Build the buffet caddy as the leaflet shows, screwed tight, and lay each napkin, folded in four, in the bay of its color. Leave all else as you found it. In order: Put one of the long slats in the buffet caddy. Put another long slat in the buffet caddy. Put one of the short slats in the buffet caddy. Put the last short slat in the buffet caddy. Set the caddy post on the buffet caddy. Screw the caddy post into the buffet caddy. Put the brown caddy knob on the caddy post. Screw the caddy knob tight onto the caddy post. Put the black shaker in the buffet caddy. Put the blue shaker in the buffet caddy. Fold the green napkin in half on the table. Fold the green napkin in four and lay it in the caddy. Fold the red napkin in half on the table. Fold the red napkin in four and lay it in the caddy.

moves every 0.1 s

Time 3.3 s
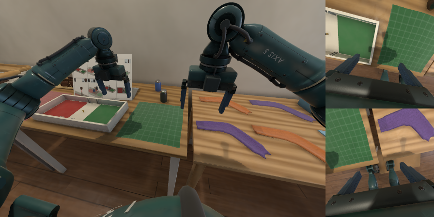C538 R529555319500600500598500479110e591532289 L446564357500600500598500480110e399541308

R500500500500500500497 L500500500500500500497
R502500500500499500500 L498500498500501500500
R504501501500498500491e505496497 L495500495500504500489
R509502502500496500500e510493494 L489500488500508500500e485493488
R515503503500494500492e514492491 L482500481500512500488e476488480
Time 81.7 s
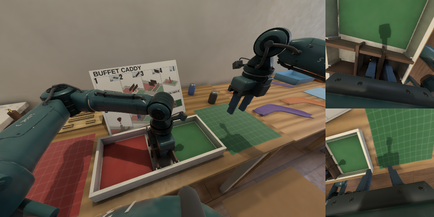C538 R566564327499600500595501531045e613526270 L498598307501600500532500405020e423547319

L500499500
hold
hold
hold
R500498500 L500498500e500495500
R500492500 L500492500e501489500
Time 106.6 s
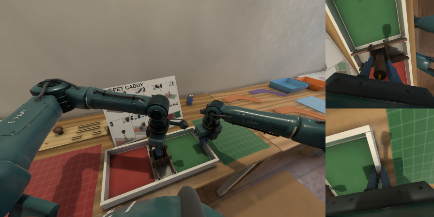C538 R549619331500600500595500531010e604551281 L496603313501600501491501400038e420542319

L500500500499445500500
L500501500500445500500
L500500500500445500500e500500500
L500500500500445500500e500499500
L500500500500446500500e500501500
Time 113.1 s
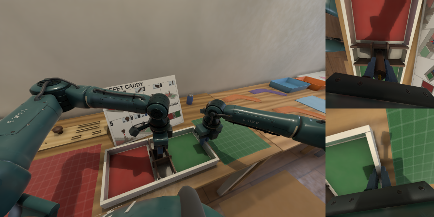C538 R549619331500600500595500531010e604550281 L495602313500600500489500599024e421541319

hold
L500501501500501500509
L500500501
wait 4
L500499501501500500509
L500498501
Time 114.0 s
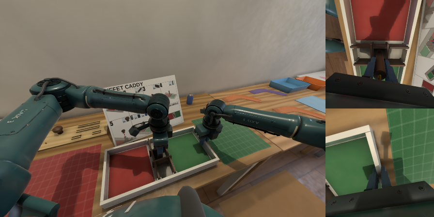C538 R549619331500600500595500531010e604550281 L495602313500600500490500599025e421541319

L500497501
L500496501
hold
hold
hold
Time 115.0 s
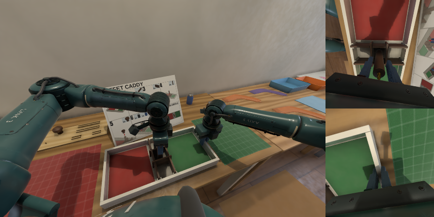C538 R549619331500600500595500531010e604550281 L495601313500600501489499599038e421541319

L500500499500478500500
L500500500500458500500e500499500
L500500500500448500500e500498500
L500500500500447500500e500499500
L500500500500446500500e499501500
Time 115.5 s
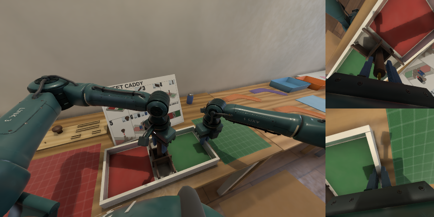C538 R549618331500600500595500531010e604550281 L495600313500600500428500569038e421540319

L500500500500446499500e499501500
L500500500500446499500e499501499
L500500500500447500500
L500500500499447500500
L501499501500446500500
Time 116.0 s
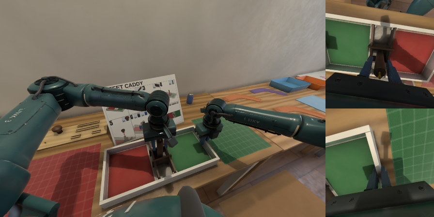C538 R549618331500600500595500531010e604550280 L495600313501600500405500468038e420540319

L500501500500446500500e500498500
L500500500500446500500
L500500500500446500500
L500500500500446500500
L500500500499446500500
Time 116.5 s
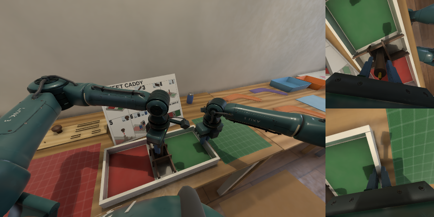C538 R549617331500600500595500531010e604549280 L496599313500600500475500403038e421540319

L500500500499446500500e500499501
L500500500500447500500e500498500
L500500500501447500500e500499500
L500501499500446500500e499501500
L500500500500446499500e499500500
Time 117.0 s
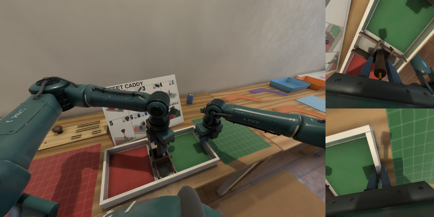C538 R549618331500600500595500531010e604550280 L496600313500600501567500426038e421541319

L500500500500446499500e499500499
L500500500500446500500
L500500500499447500500
L501500500499450499500
L500503500500468500500
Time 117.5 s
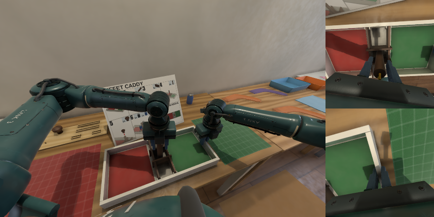C538 R549618331500600500595500531010e604550281 L496601313501600500599499510038e420542319

L500504500500488500500
L500503500
hold
hold
L500500500500500500462
hold
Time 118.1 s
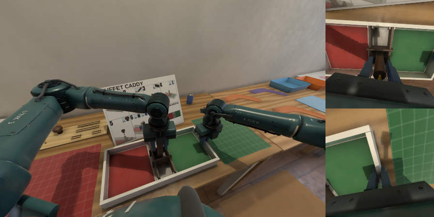C538 R549618331500600500595500531010e604550281 L496602313501600500599499514032e420543319

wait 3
L500501500
hold
hold
L500501500500510500500
L500501500500520500500e500497501
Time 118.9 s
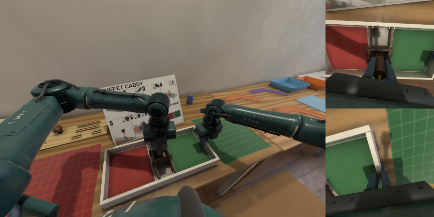C538 R549618331500600500595500531010e604550281 L496602313500600500600500509024e421543319

L500501500500524500500
L500501500500522500500
L500501500501514500500
hold
hold
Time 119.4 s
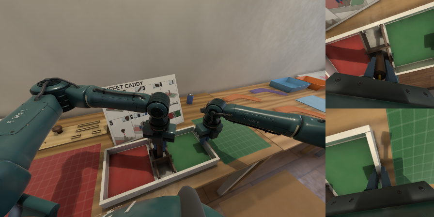C538 R549618331500600500595500531010e604550281 L496601313500600500598500479024e421541319

hold
L500500500500500500518
hold
hold
L500499500
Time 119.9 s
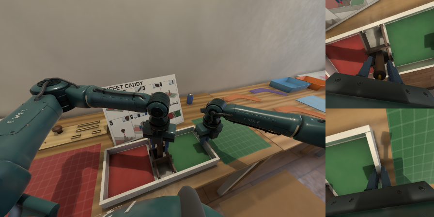C538 R549618331500600500595500531010e604550281 L496601313500600500598500479042e421541319

hold
hold
hold
Re499496500 L500495500e500493500
L500488500500500500509
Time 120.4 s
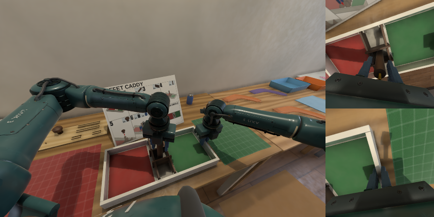C538 R549619331500600500595500531010e604550280 L496601313500600500598500479042e421541319

L500478500
L499470500500500500512
L495466501
L488468500500500500507
L473474500
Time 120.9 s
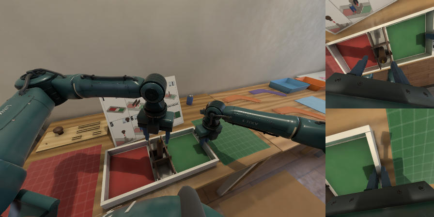C538 R549620331500600500595500531010e603551281 L493588313501600501598499479065e418535318

L460481500
L455491500
L455498499
L455502498
L454504498e459503467
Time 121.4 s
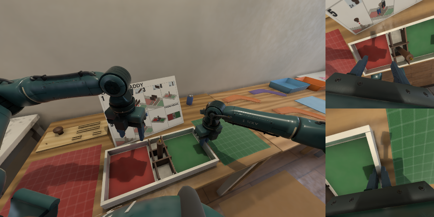C538 R549620331500600500595500531010e604551280 L468583313501600501598499479065e396535306

L453505499
L453505499
L453505500
L453505500
L454505502
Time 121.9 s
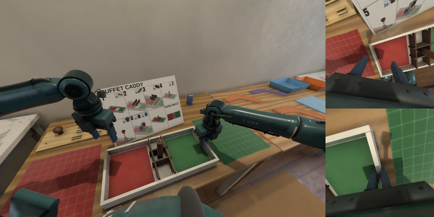C538 R549619331500600500595500531010e604551280 L443585313501600500598499479065e376538284

L455506503
L454506504
L453506504
L454507505
L454509507
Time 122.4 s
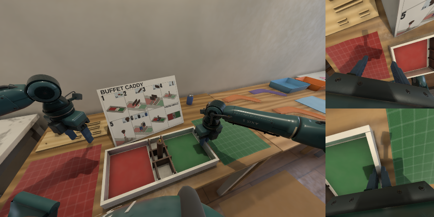C538 R549619331500600500595500531010e604551280 L421588315501600500598499479065e367541262

L453510509
L454510510
L455509511
L457509512
L459510514
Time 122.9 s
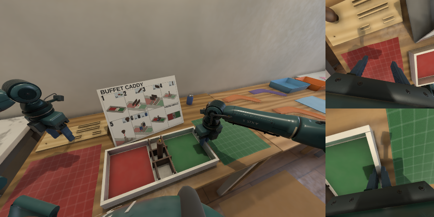C538 R549619331500600500595500531010e604551280 L394594322501600500598499479065e365541252

L461511518
L461510522
L461510525
L461511528
L462512531
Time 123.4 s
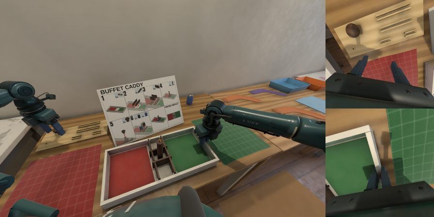C538 R549619331500600500595500531010e604551280 L373600334501600500598499479065e366541258

L463512532
L466513532
L470514528e510501532
L475515524e510501529
L479517519e510502526
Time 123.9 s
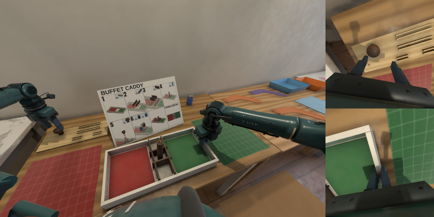C538 R549620331500600500595500531010e604551281 L357608349501600500598499479065e371543275

L483519516
L489515511
L495510505
L498504502
hold
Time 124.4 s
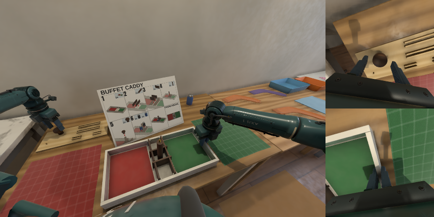C538 R549620331500600500595500531010e604551281 L352614353501600500598499479065e375545282

hold
hold
L500502500500500500503
L500504500500500500497
L501508500
L501511499
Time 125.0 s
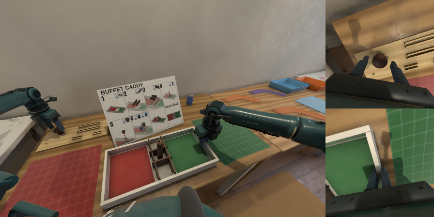C538 R549620331500600500595500531010e604551280 L352615353501600500598500479062e375545283

L500513499
L500512500
L500509500
L500506500500500500503
hold
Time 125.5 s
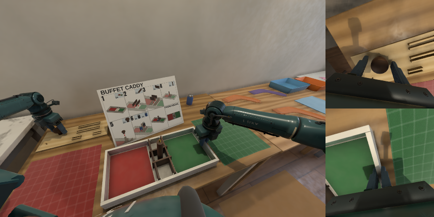C538 R549620331500600500595500531010e604551280 L353621352501600500598500479064e376547283

L500501500500500500495
hold
hold
hold
hold
L500500500500500500460
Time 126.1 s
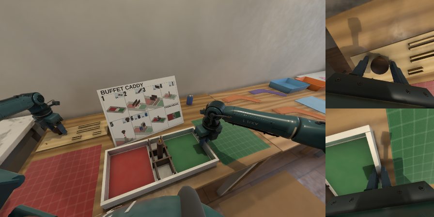C538 R549620331500600500595500531010e604551280 L353621353501600500598500479060e376547284

L500500500500500500460
L500500500500500500460
L500500500500500500460
L500500500500500500490
L500500500500500500490
L500500500500500500490
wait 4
L500497500
L500493500
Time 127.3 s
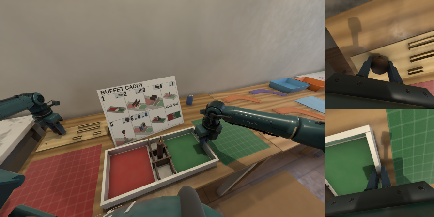C538 R549620331500600500595500531010e604551280 L353621352501600500598500479042e376547283

L500486500
L501478499500499500500
L507469494500497500500
L515463489500494500500
L521464484500492500500
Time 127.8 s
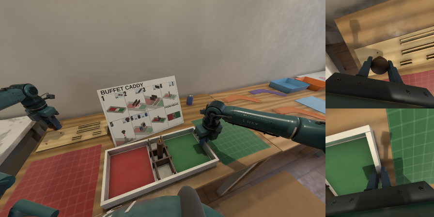C538 R549620331500600500595500531010e604551281 L356608350500600501599500484042e372543277

L525469481500492499500
L528476478499491499500
L530480476499490500500
L533483474499489500500
L536485472500489499500
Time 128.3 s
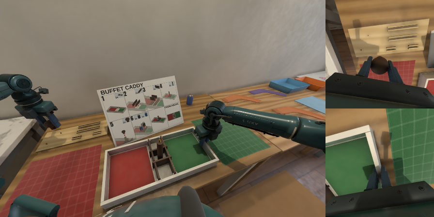C538 R549620331500600500595500531010e604551281 L370595338499600501600501501042e367541263

L538487470500489499500e495503476
L539488470499489499500e497503479
L540489472499489499500e498503484
Re499500500 L540489475499490499500e499502489
L540490478499489499500
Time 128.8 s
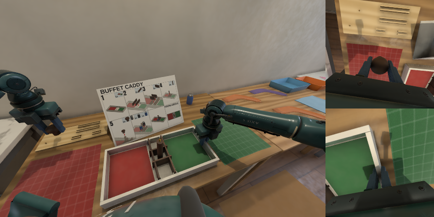C538 R549619331500600500595500531010e604551280 L390587323499600501598500521042e365542252

L541491482499489499500
L541492485499489499500
L542491488499489499500
L543490491500489499500
L545491493500488499500
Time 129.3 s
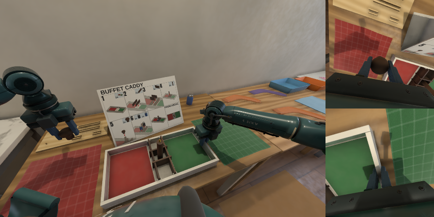C538 R549620331500600500595500531010e604552280 L412583315500600501591500541042e366541257

L546491495500488499500
L547493496499489499500
L547494497499489500500
L547495496500488500500
L547497497500488499500e520490540
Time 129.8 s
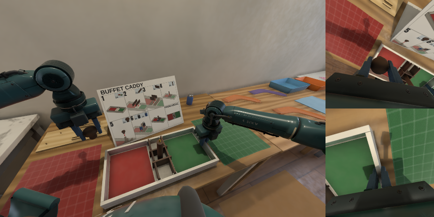C538 R549620331500600500595500531010e604551280 L437579313499600501581500559042e373538278

Re499498501 L547499497500489499500
L547499498500490499500
L549499498500491499500
L550500500500491499500
L550500501500491500500
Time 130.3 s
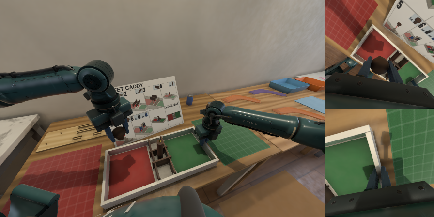C538 R549620331500600500595500531010e603551281 L463579311500600500569500573042e389532300

L548500501500491500500
L546499501500491499500
L542499502500491499500
L538501502500491499500
L533505503500492500500
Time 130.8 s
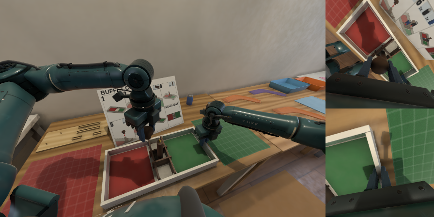C538 R549620331500600500595500531010e603551281 L487579312500600500555500583042e412529314

L527509503501494500500
L518508503
L510506502500498499500
L504503501
hold
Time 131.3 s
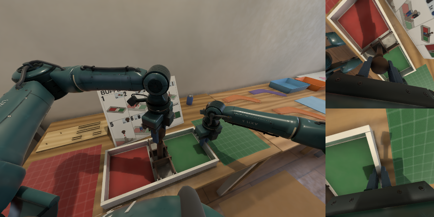C538 R549620331500600500595500531010e604551280 L495582313500600500550500587042e420530318

hold
L500500500
hold
L500501500
L500502500
L500504500
L500505500
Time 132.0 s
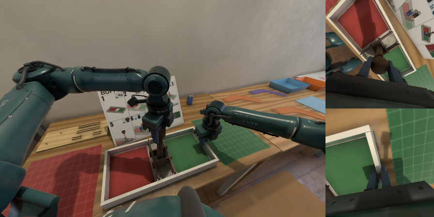C538 R549620331500600500595500531010e603551281 L495583313500600500550499587042e420531318

L500506500
L500505500
L500505500
L500505500
L500505500
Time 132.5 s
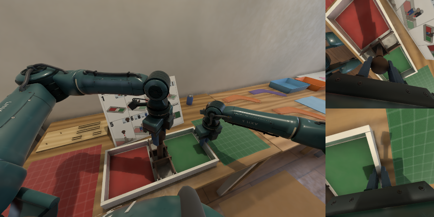C538 R549620331500600500595500531010e603551281 L495586313500600500550499587042e420532318

L500504500
L500503500
L500503500
L500504501
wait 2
L500504500500517500500
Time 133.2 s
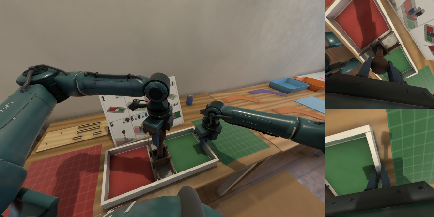C538 R549620331500600500595500531010e603551281 L495587313500600500552500586042e420533318

L500504500501535500500
L500504501501543500500
L500504501500543500500
L500504501500543500500e500502500
L500504501500543500500e500501500
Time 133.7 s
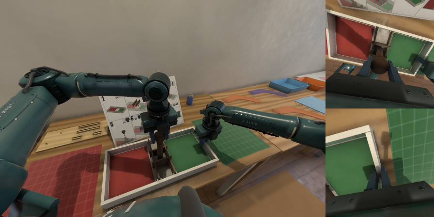C538 R549620331500600500595500531010e603551281 L496587313501600500597499526042e420534318

L499504501500543500500
L499504501501543500500
L499504500501543500500
L499504500500544501500
L499504501500544501500
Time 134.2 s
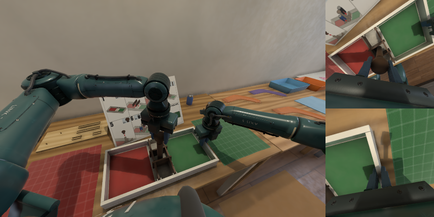C538 R549620331500600500595500531010e603551281 L496587313501600501586499450042e420536318

L499504501500540501500e500502500
L499504501500526501500
hold
hold
hold
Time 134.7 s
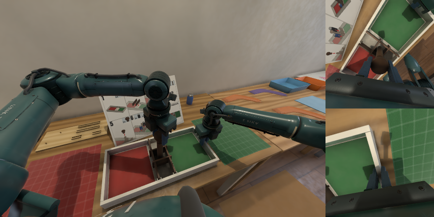C538 R549619331500600500595500531010e604551281 L496586313501600500567499426042e420535318

L499504501500518500500
L499504501500535500500
L499504501501542501500
L499504501501543501500e501500500
Re500497500 L499504501501543501500
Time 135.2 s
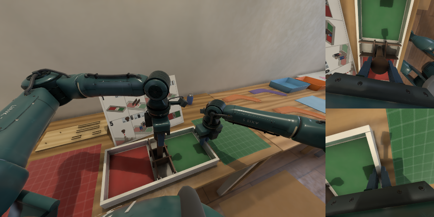C538 R549619331500600500595500531010e604551281 L496586313501600500510500401042e420536319

L499504501501543501500
L499504501501543500500
L499504501501543500500
L499504501501543500500
L499504501501544500500
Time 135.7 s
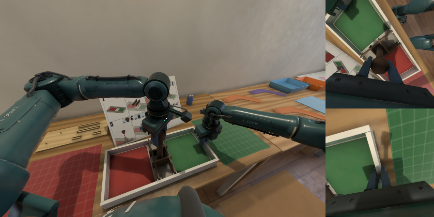C538 R549620331500600500595500531010e603551281 L496587313501600499437500422042e420538319

L499504501501544500500
L499504501501540500500
L499504501501526500500
hold
hold
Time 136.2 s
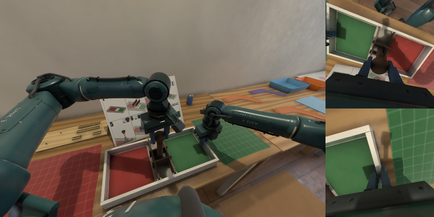C538 R549620331500600500595500531010e603551281 L495587313500600500409500459042e421539319

hold
L499504501501518500500
L499504501501535500500
L499504501500542500500e499502500
L500504501500543500500e499501499
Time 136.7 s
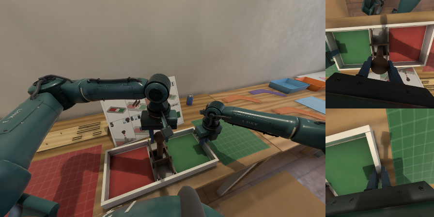C538 R549621331500600500595500531010e603552281 L495588313500600500400500505042e421541319

L500504501500543500500e499503500
L499503501500543500500e499505500
L499504501500543500500e498503499
L499504501500543500500e499503500
L500504501500543501500e500503500
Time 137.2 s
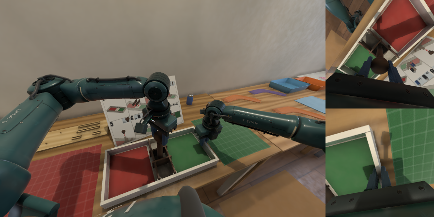C538 R549620331500600500595500531010e603551281 L495587313500600500433500574042e421541319

L500504501500544501500e500502501
L499503501500543500500
L499503501500540500500
L500503501500526501500
hold
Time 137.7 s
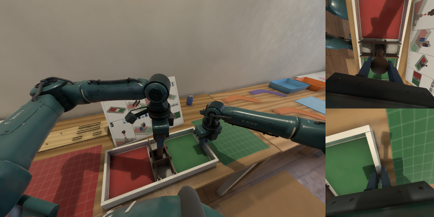C538 R549621331500600500595500531010e603551281 L495588313500600500489500599042e421542319

hold
hold
L500502501
L500501501500500500516
L500500501
hold
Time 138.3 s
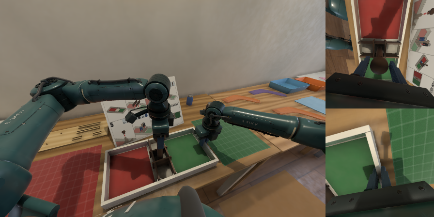C538 R549621331500600500595500531010e603551281 L495588313500600500489500599058e421542319

hold
L500500500501497500500
L500500500501478500500
L500500500500457500500
Re501500500 L500500500499447500500e499496500
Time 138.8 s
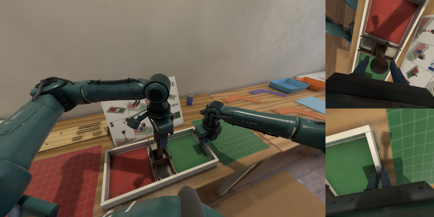C538 R549621331500600500595500531010e603551281 L495588313500600500450500586058e421542319

L500501500500446500500e499495500
Re500502500 L499500500500445500500e499497500
L500500499500445499500e499497499
Re500502500 L500500500500445500500
L500499500500445500500
